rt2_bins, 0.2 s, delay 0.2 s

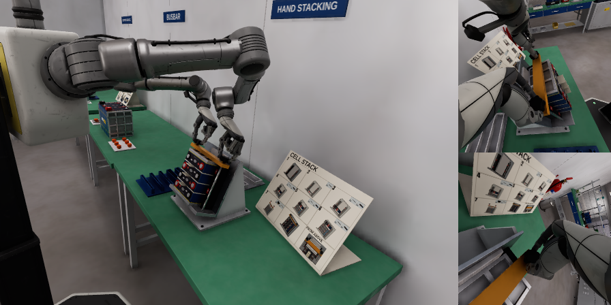R 520 -319 279, -40 11 -91, 4 -99 -14, 18, tips 15 27 134, 17 73 135, 7 49 68, -11 47 60. L 580 -118 280, -39 12 -91, 2 99 12, 19, tips 15 -26 134, 16 -74 135, 7 -48 68, -11 -47 60. Base. Camera -228 -896 682, 74 56 -38, 62 -78 7

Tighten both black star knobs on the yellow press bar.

0 128 128 128 114 131 94 247 128 128 128 128 128 128 128 128 128 128 128 128 128 128 128 112 133 92 247 128 128 128 128 128 128 128 128 128 128 128 128 128 128 128
